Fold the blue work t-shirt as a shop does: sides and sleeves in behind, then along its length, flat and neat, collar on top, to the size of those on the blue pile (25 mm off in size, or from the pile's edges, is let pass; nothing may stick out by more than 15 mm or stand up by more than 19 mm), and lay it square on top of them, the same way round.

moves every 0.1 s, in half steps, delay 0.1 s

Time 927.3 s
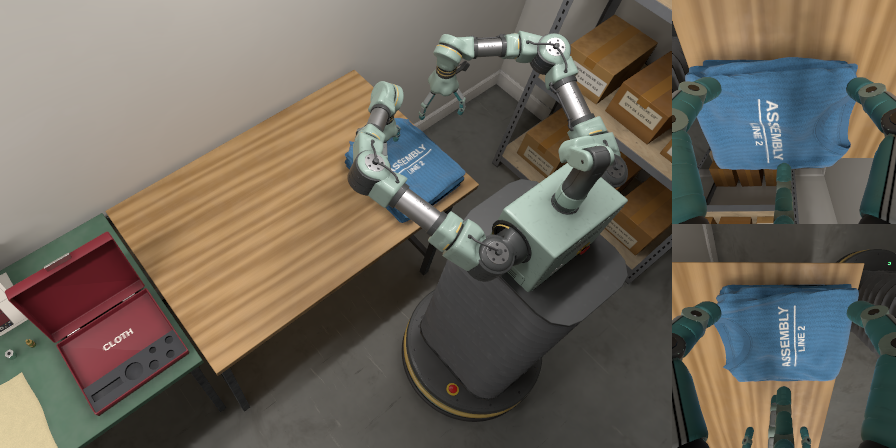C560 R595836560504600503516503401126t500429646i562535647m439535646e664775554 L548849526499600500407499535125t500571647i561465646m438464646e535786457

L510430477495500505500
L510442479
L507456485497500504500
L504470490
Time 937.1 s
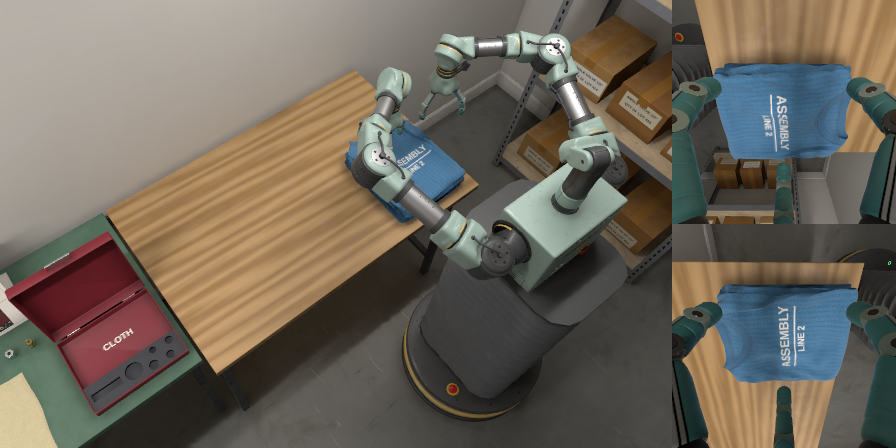C560 R595836560504600503516502401125t500430646i561535647m439535647e664775554 L549836522496600497407497536125t500571646i561465647m439465646e537775455

R496520497500496502500t500508500i490494500m510494500
R495530495500496502500t500505500i490494500m510494500
R495538495497494504500t500504500i490494500m510494500
R493546495497492504500t500505500i490494500m510494500
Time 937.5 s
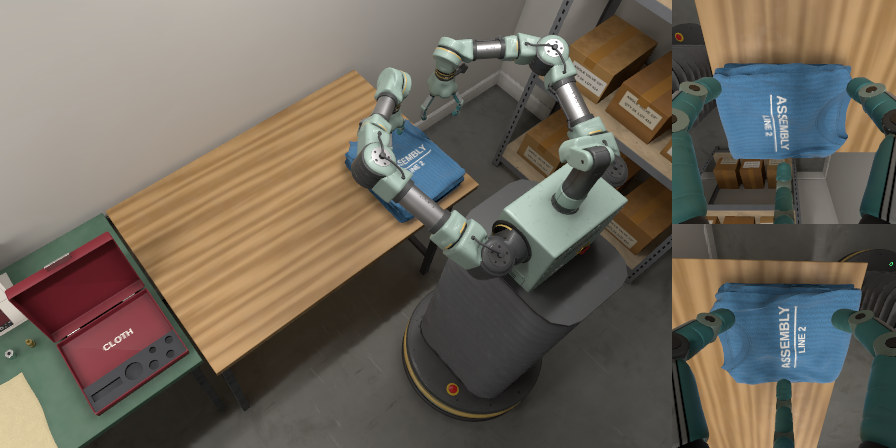C560 R595839560503600503518502402096t500442646i548528647m452528647e663777555 L549836522496600497407497536125t500571646i561465647m439465646e537776455

R492550497497492504500t500507500i490494500m510494500
R492552497497492504500t500508500i490494500m510494500
R492552497497492504500t500509500i495498500m505498500
R492552497497492504500t500512500i495498500m505498500
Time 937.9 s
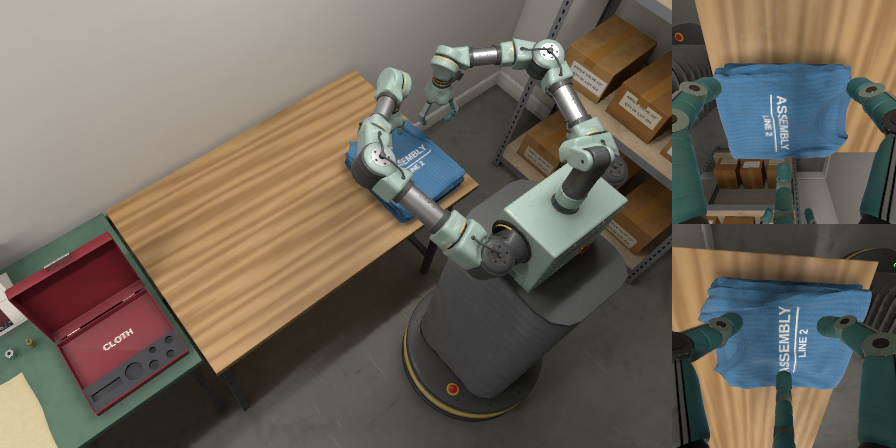C560 R593847560502600501522501402072t500450646i536521647m464521647e663783556 L549836522496600497407497536125t500571646i561465647m439465646e537776455

R492552497500492502500t500512500i497498500m503498500
R492552497500494502500t500506499i489493497m511493497
R493552495500494500500t500502500i499499500m501499500
R493552495500494500500t500507499i492496498m508496498
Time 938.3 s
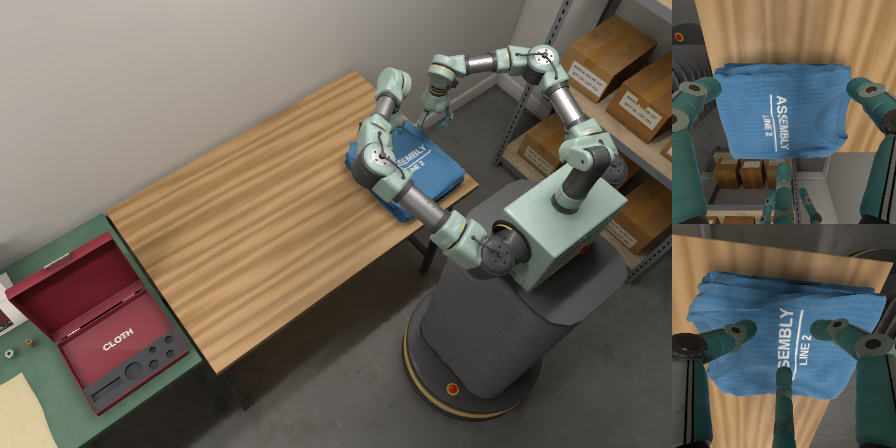C560 R591856559500600500526500404054t500463646i530517646m470517646e662789557 L549836522496600497407497536125t500571646i561465647m439465646e537776455

R493554495500492500500t500502501i504502501m496502501
R492554497500492502500
R492554497500492502500
R492552497500492500500t500499500
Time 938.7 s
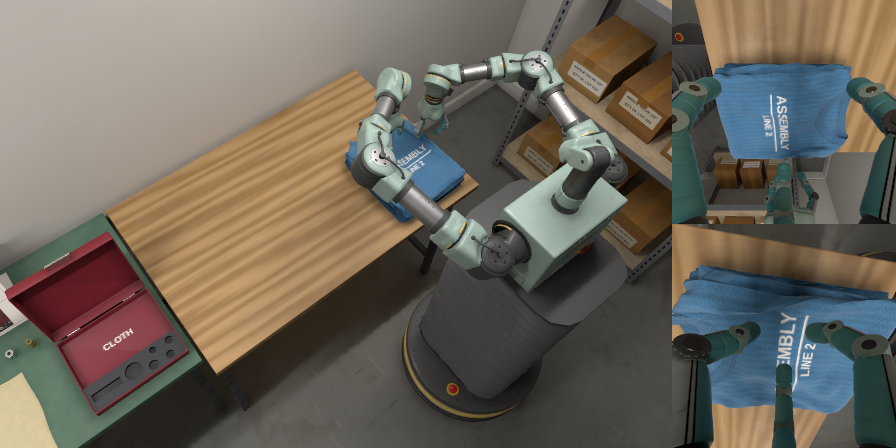C560 R590866559500600500530500405051t500466647i529516646m471516646e660795557 L549836522496600497407497536125t500571646i561465647m439465646e537776455

R495552495500494500500
R497548495
R499546496500496500500
R500540498
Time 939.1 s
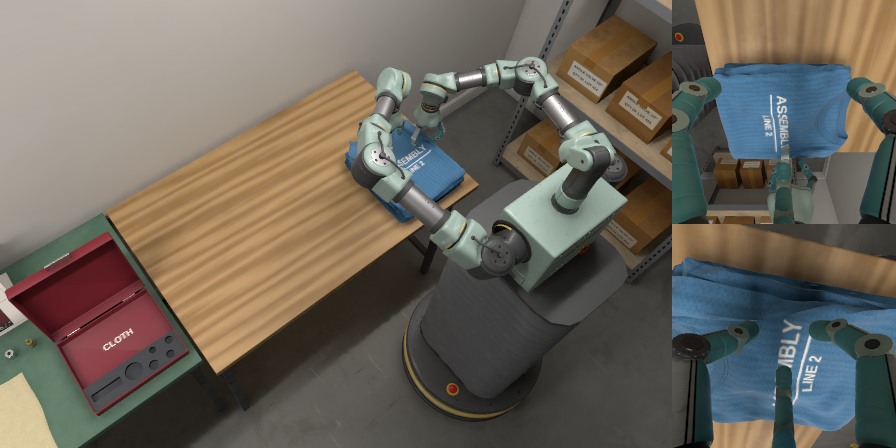C560 R589875558500600500534500406054t500465647i531517646m469517646e658801557 L549836522496600497407497536125t500571646i561465647m439465646e537776455

R500538498
R502534498
R502530498
R502524498
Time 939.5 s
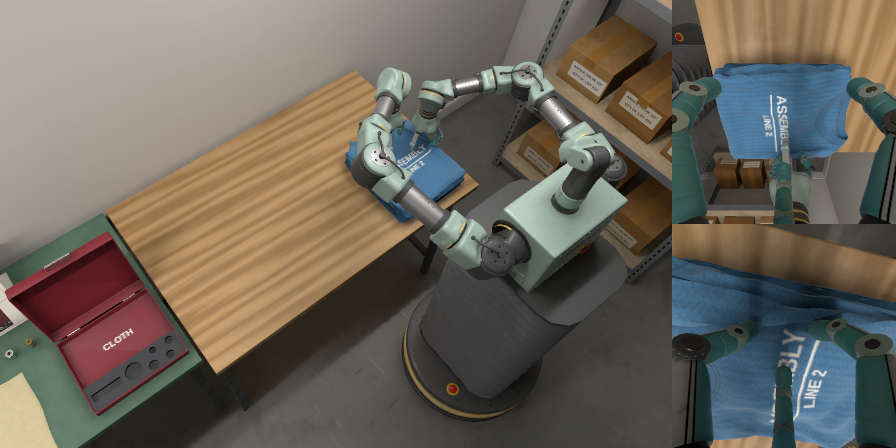C560 R588882558501600500535500406055t500465647i531517646m469517646e657805557 L549836522496600497407497536125t500571646i561465647m439465646e537776455

R502516498
R502510498
R502508498t500499500
hold
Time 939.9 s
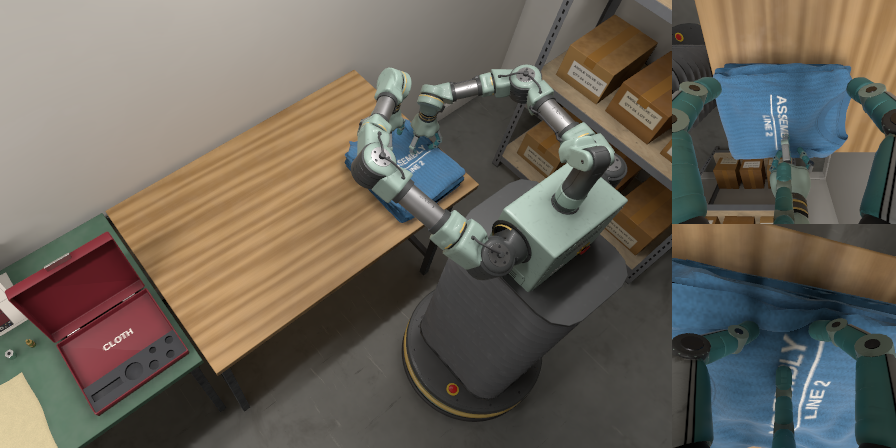C560 R588885558500600500535500406054t500465647i531517646m469517646e657807557 L549836522496600497407497536125t500571646i561465647m439465646e537776455

hold
hold
Ri500501501
hold
Rt500498501m499501501
Ri501501500
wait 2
R502498498t500489500i508505500m492505500
R502490498t500478500i518510500m482510500
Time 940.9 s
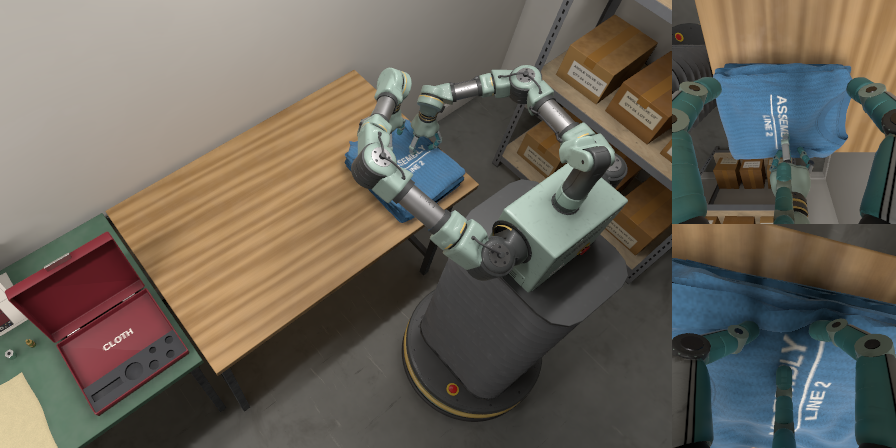C560 R588885558500600500535500406055t500465647i531518647m469518647e656808556 L549836522496600497407497536125t500571646i561465647m439465646e537776455

R502476498t500467498i528516498m472516498
R502462498t500461496i534520496m465520496
R504444499t500466493i527516495m473516495
R505430497500502500500t500492500i508504500m492504500
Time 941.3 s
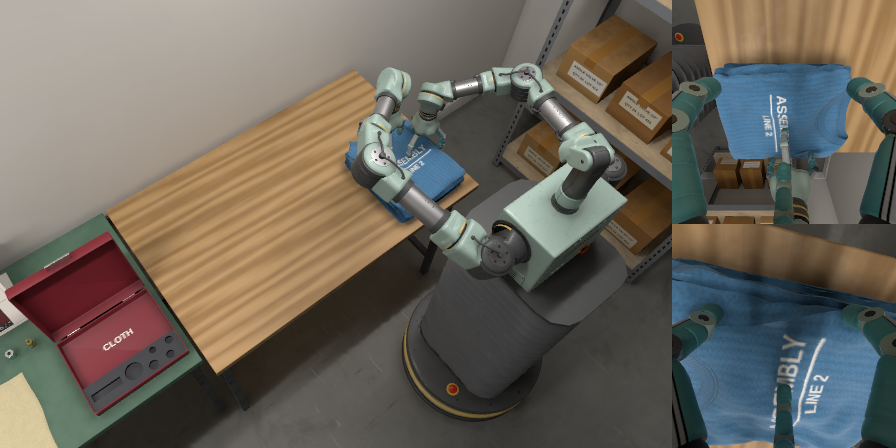C560 R588882559500600500535500406130t500425644i562536645m438536645e657806557 L549836522496600497407498536125t500571646i561465647m439465646e537776455

R508420499500504500500t500508503i496497502m504497502
R512416500500508500500t500513504i492495503m508495503
R518416503500510500500t500507502
R520418503500512500500
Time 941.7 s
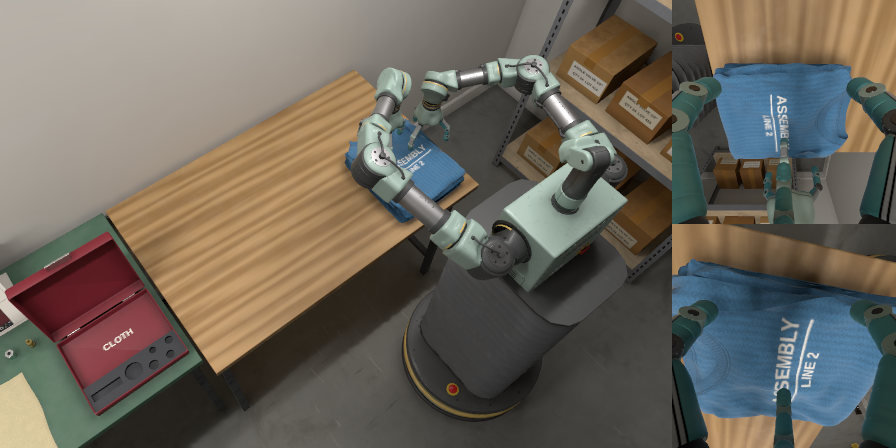C560 R589869559500600500532500405128t500428646i563536646m437536646e659798557 L549836522496600497407497536125t500571646i561465647m439465646e537775455

R520418503500514500500
R518418501500512500500
R516416501502512498500
R516416501503510496500
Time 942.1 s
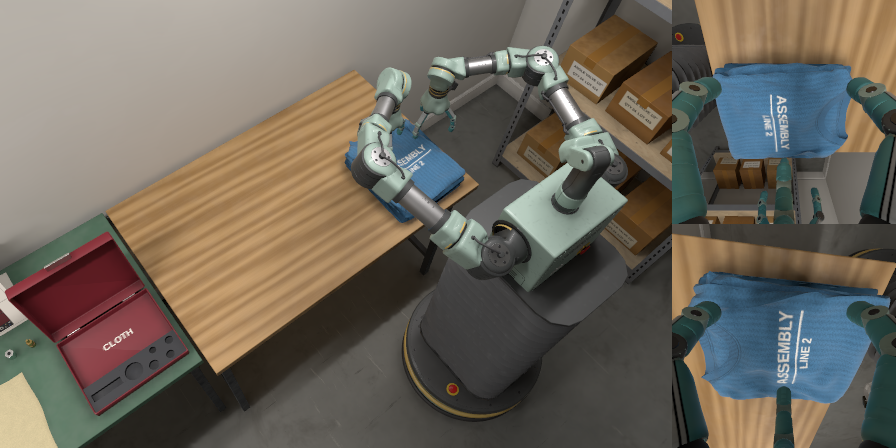C560 R592856560500600500525500403125t500429647i561535647m439535647e662790558 L549836522496600497407498536125t500571646i561465647m439465646e537776455

R514418500503510496500
R514420498503510496500
R512430498503510496500
R511440498505508495500
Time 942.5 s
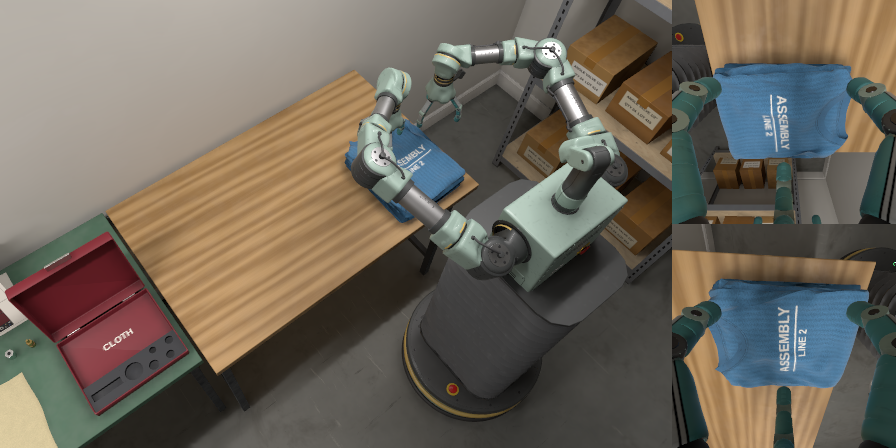C560 R594843560502600502520501402125t500429647i561535647m439535647e664781556 L549836522496600497407498536125t500571646i561465647m439465646e537776455

R507458497503506496500
R504470499
R502484498500502498500
R502490498
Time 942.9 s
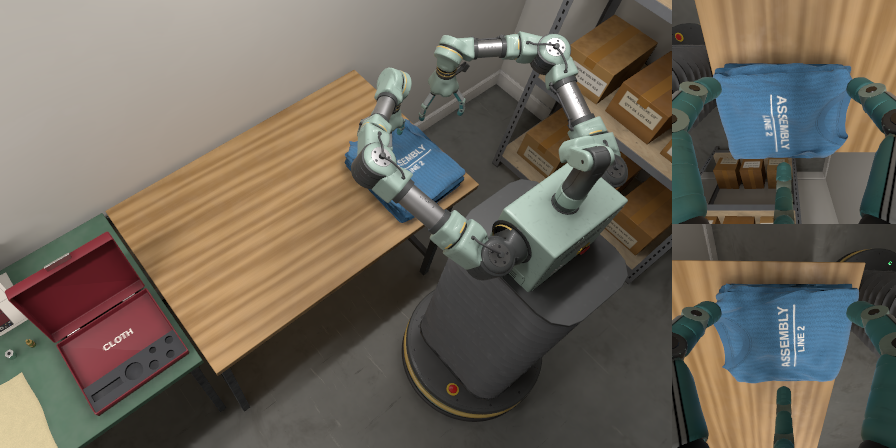C560 R595836560504600503516502401125t500429647i561535647m439535647e664776554 L549836522496600497407497536125t500571646i561465647m439465646e537776455

hold
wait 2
R502500498 L501500496t500497500i497502500m504502500
R504504501500500502500 L501502496502500498500t500489500i490506500m511506500
R503510505497498504500 L497508493505500495500t500489500i490506500m511506500
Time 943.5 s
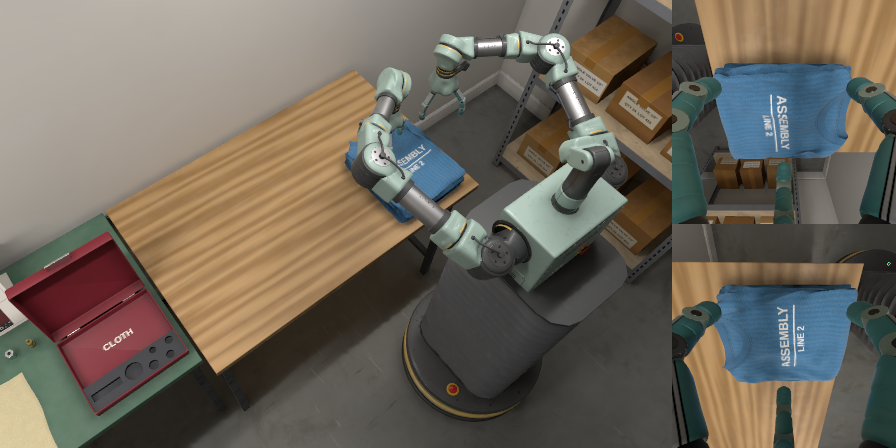C560 R595836560504600503516503401125t500429647i561535647m439535647e664775554 L549836522496600497407497536123t500570646i561465647m440465646e537776455

R505514509495498505500 L495514491507500493500t500491500i490506500m511506500
R504522513494498509500 L494522489508500489500t500495500i490506500m511506500
R506528515492498511500 L492530487510500488500t500496500i490506500m511506500
R505536519492496513500 L490538484513500484500t500494500i490506500m510506500
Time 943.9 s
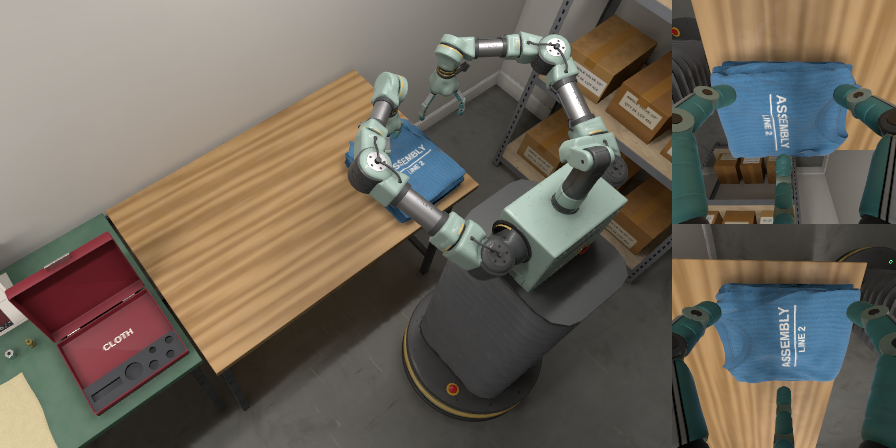C560 R596838561502600501517501401125t500429647i561535647m439535647e665777555 L548838521499600500407499536095t500558646i548472647m454473646e534778452

R505542521490494512500 L489542482515500482500t500492500i496502500m504503500
R506548523489494514500 L489548480515500480500t500491500i496502500m504503500
R504552525487494516500 L489552480515500480500t500491500i496502500
R504556525487494516500 L489556480516500478500t500497500i493504499m506504499
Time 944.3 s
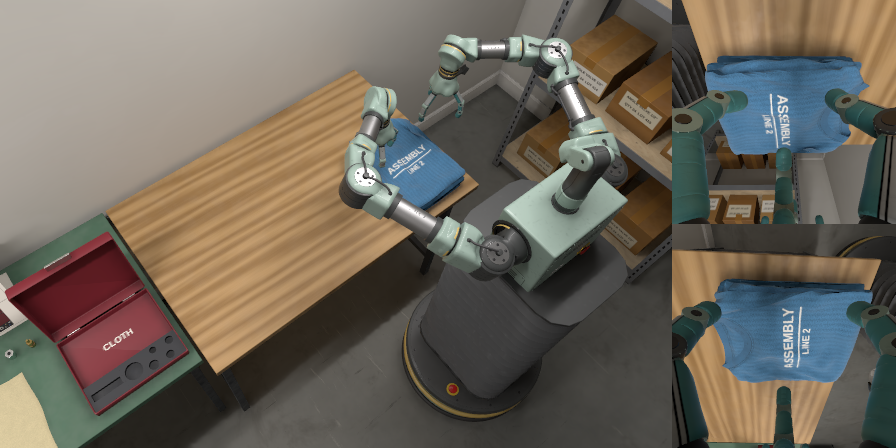C560 R596845565495600496520497402125t500429647i561535647m439535647e669784559 L546845519509599507407506536077t500549647i540477647m462478646e528786445

R504558523489496516500 L491558482517500481500t500488498i481511495m518510495
R505560521489496516500 L490560484517500481500t500497500i496502500m503502500
R501558518489496516500 L492560485515500480500i505497501m495497501
R501558518489496514500 L494558487515500480500
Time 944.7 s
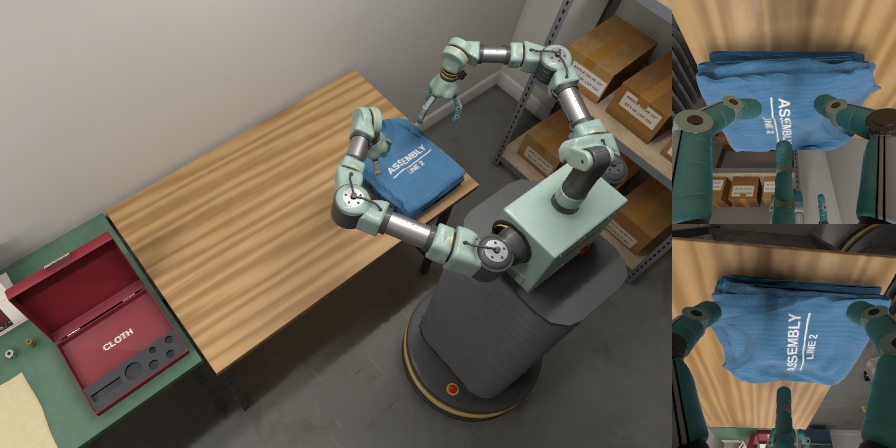C560 R596855569486598488523492403125t500429647i561535647m439535647e674793562 L545855517520597517408513537051t500539646i527484644m474485644e523797437

R499558518491494515500 L496558487513500482500
R497560516491496515500 L498558489515500484500i502499500
R498560514491496515500 L499560492513500484500
R496560512492496513500 L501560494513500484500
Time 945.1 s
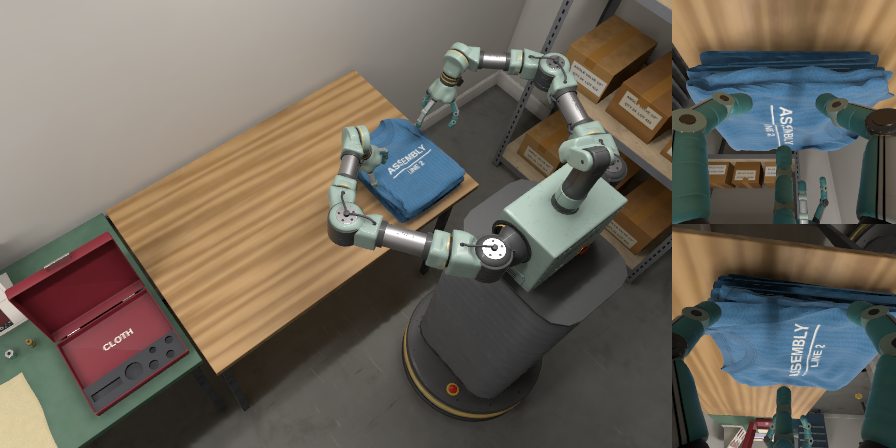C560 R595865572478596482527488404125t500429647i561535647m439535647e676802563 L544865515530592524410519538067t500542646i536479646m465480646e521807430

R494558509494496513500 L503560494513500486500
R493556507494496511500 L505556497510498488500
R493552505494498511500 L505552497510498489500
R495546503495498507500 L506546499508500491500
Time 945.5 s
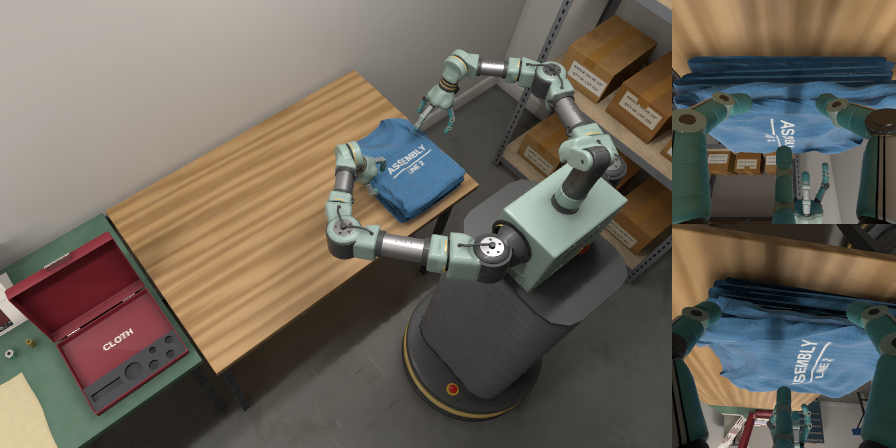C560 R594875574472593477530486406125t500429647i561535647m439535647e677811563 L544875514538587531411524540067t500542646i536479646m464479646e520816426

R496540501497498508500 L504540499507500493500
R498532500497498506500 L504532499505500493500
R498526500 L504524499505500495500
R498518500 L504516499
